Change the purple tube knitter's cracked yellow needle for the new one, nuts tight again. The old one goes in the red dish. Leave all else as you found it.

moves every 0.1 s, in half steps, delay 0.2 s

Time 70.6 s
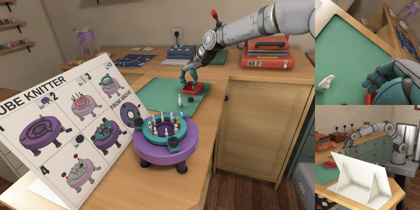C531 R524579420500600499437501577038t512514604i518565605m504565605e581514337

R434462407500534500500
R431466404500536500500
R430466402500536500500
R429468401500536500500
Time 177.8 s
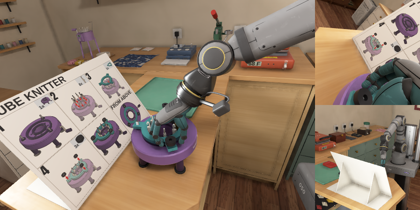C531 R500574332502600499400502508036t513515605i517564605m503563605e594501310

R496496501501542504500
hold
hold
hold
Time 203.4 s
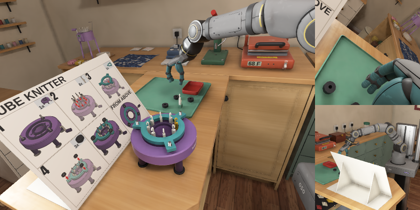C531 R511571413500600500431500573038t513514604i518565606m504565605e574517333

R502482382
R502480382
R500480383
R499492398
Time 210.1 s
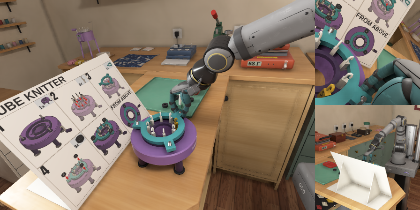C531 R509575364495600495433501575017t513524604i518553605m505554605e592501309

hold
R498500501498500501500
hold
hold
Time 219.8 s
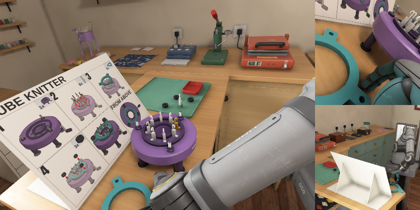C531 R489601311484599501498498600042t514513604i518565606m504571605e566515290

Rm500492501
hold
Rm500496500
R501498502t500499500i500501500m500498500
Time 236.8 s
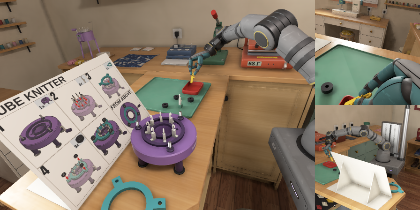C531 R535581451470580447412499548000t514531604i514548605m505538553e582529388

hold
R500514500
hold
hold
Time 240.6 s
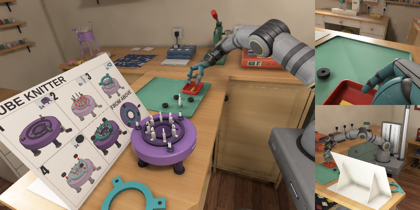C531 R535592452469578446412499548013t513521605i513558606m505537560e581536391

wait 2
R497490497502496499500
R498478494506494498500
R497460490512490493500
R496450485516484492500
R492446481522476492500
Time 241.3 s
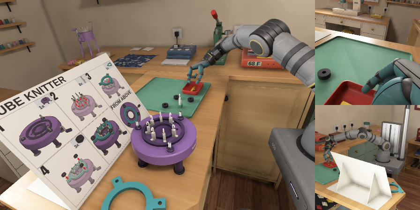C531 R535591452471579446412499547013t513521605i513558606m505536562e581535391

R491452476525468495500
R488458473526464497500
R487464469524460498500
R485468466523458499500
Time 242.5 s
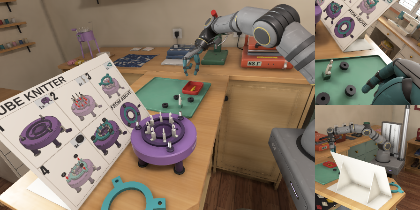C531 R530575438498596473401495489013t513521605i513558606m505536562e578525381

R479492458521458501500
R479496458520456502500
R479500458515454503500
R478504461511454504500
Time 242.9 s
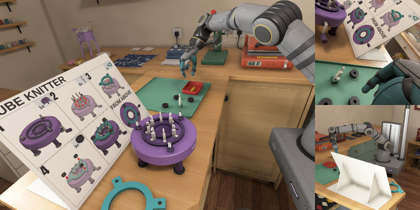C531 R526573431503599486406498465013t513521605i513558606m505536562e575523377

R478508461507454505500
R475514461504452505500
R474516459504452505500
R474520459505452503500
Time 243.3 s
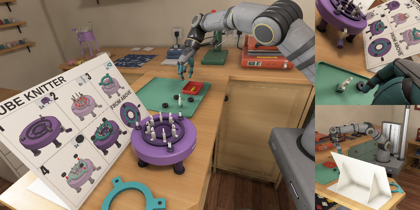C531 R523574425504600495418500443013t513521605i513558606m505536562e574522375

R473524460507454505500
R475524463504458505500
R477522469504464505500
R484518477503472503500
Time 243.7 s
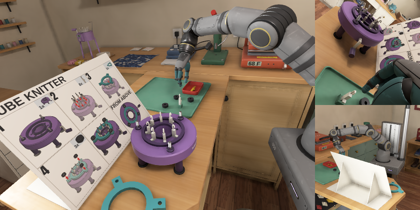C531 R519577419503600499437501423013t513521605i513558606m505536562e571525375

R487512485503480503500
R492508491501488502500
hold
hold
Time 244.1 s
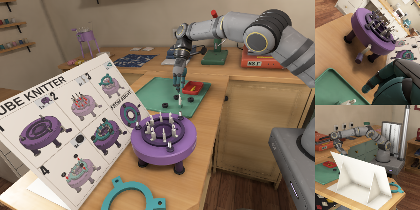C531 R515580414501600501451501413013t513521605i513558606m505536562e569527374

hold
R500508500
R498518501
R498524501e490510498
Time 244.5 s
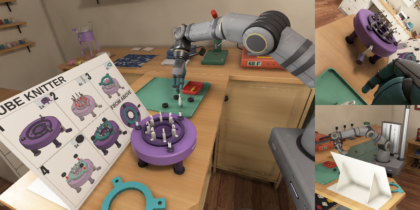C531 R515581414500600501453501411013t513521605i513558606m505536562e568528374

R498526501498500501500
R497528500
R498530501
R498532501
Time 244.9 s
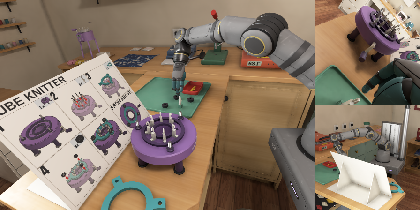C531 R515584414500600501453501411013t513521605i513558606m505536562e567529374

R500532500
hold
R499512498
hold
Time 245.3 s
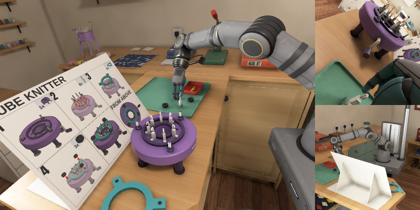C531 R515590414500600500453500412013t513521605i513558606m505536562e566530375

hold
R500500500
hold
Rt500505500i500493500
hold
Rt500505500i500493499
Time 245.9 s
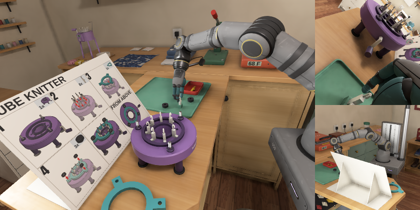C531 R514591414500600500453500411013t513521605i513558606m505536562e566531375

Rt500505500i501492499
Rt500504500
Rt500505500
Rt500501500i500499500
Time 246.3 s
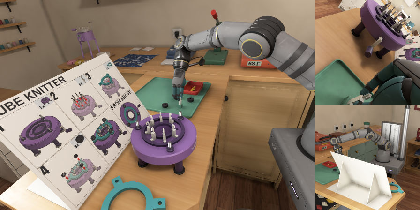C531 R514591414500600500453500411002t513528605i514549605m505537562e566530375

Rt500506498i500494498m500500499
Rt501511496i502489496m500500497
Rt501513495i502487494
R500498500m500500497
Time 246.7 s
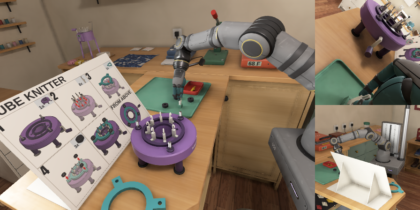C531 R514591414500600500453500411000t513529605i513547605m505537562e566530375

R500494500t501513496i502487495m500500497
R500488500
R500484500m500500497
R500482500
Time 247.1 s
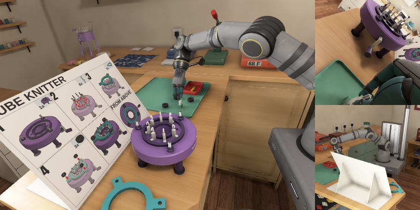C531 R514590414500600500453500411000t513530604i514546605m505537558e566530375

R500478500
R500474500t501513495m500500498
R500468500
R500472500
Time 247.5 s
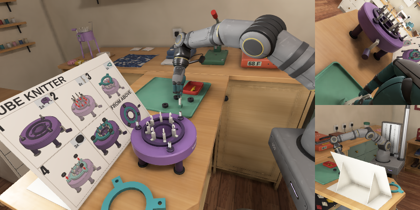C531 R514587414500600500453500411000t513530604i514546605m505537556e567530375

R500480500m500501498
hold
hold
hold
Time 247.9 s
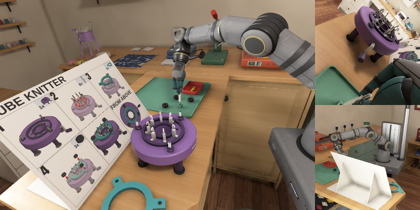C531 R514583414500600500453500412000t513530604i514546605m505537553e567529374

hold
R500490500
R502480499500504500500
R500462497502508499500
R501450494502512499500
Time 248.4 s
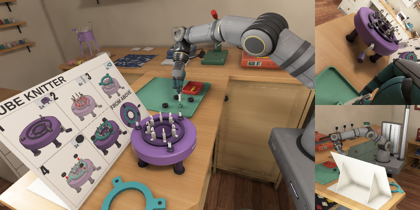C531 R514582414500600500453500412000t512530604i514546605m505538553e567529374

R498440488502516499500
R497436484500522500500
R497436477500528500500
R496438470500532500500
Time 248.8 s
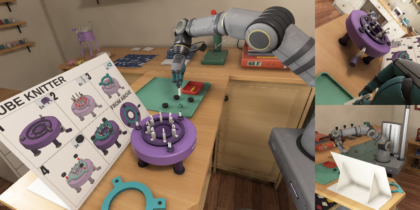C531 R514574413500600501447501415000t512530604i514546605m505538553e569525373

R496444457500534500500
R492448447500534500500
R492452437498534501500e536446434
R491458432498534501500
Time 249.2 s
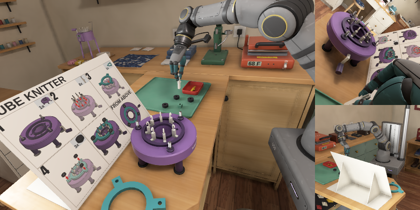C531 R513565407500600501433501426000t512530604i514546605m505538553e573517366

R490464428499534498500
R490470428499536498500
R492476427500536500500
R492480427498536501500
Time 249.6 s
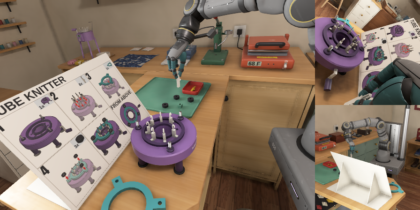C531 R512558396501600501420501440000t512530604i514546605m505538553e579509355

R489484421498534501500
R486488413498534501500t503512496
R485490403500534500500
R486490398498534501500
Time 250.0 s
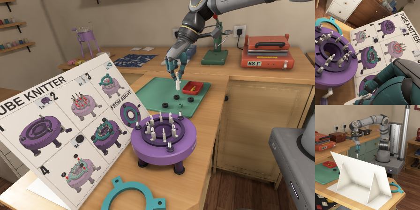C531 R510555384500600500409501458000t512530604i514546605m505538553e590503348

R486492398498534501500
R487492399498536501500
R488494406498536501500
R490498418498534501500
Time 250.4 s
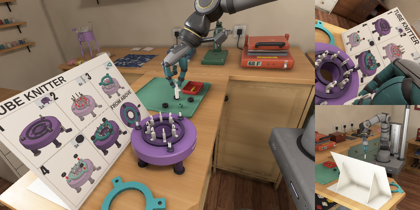C531 R507554368500600500403500476000t514530604i514546605m505538553e602500345

R489516436498526501500
R490536454498518501500
R492552471
R496556485
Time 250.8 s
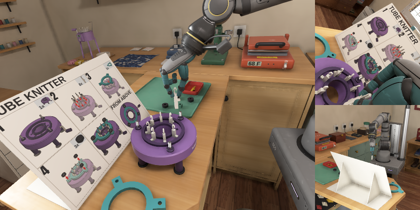C531 R505555355500600499400500494000t514530604i514546605m505538553e608499344

R499550496500502500500
R500538500
R498522501
hold
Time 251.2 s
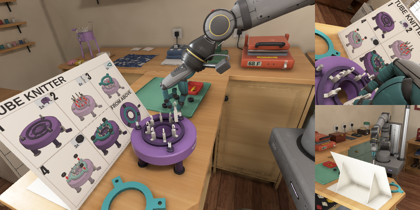C531 R505563352500600499400499496000t514530604i514546605m505538553e607499344

Rt500512496i502486495
hold
hold
hold
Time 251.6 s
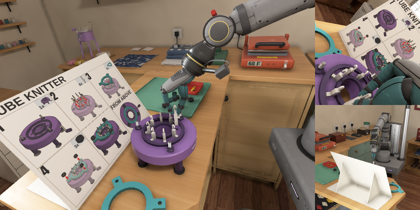C531 R504565352499600499400499497000t513530604i513546605m505538553e606499343

hold
hold
R500500503
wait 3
R500506503497498500500
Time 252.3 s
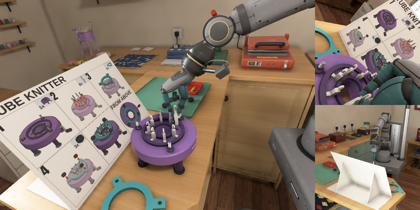C531 R504565352499600499400499497000t513530604i513546606m505538553e606499343

R500510503496496501500
R501516502
R500518500
R500516500
R500514500
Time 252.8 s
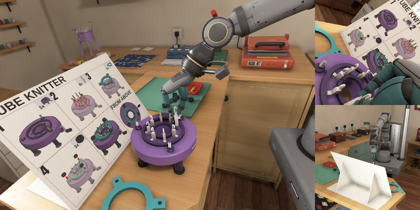C531 R505567352499600498400499495000t513530604i513546606m505538553e605499343

hold
hold
hold
hold
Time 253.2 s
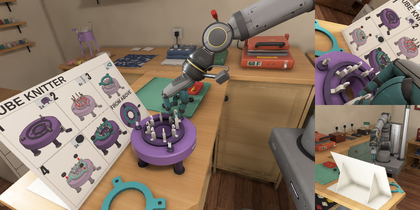C531 R505569352499600497400499495000t513530604i513546606m505538553e605499343

R498500501
R497502503
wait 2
R497500503
R497502503
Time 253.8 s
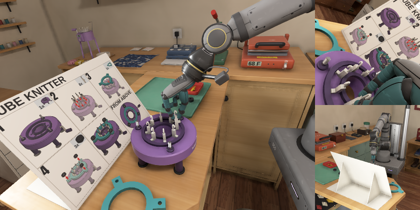C531 R505569352499600497400499495000t513530604i513546606m505538553e604500343

hold
R497502503
hold
hold
hold
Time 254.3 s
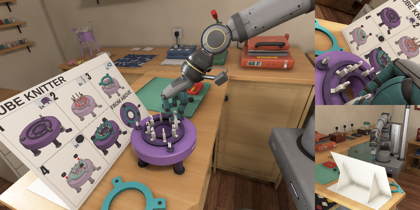C531 R504570352499600497400499495000t513530604i513546606m505538553e604500343

R501500502
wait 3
R500502500
hold
hold
Rt503513496i503486494
hold
